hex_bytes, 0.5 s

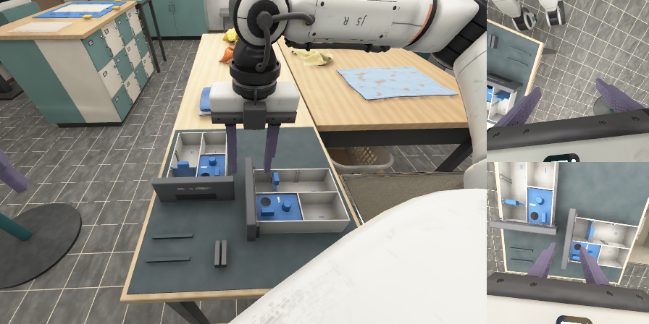R 15 314 295, -1 100 0, 100 1 2, 55. L -379 236 151, 0 100 0, -84 0 -55, 128. Base. Head -33 46. Camera 465, 0 72 69, 100 0 0

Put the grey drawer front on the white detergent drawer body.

8148025737F28058034C0800800800800800800000800800800800800
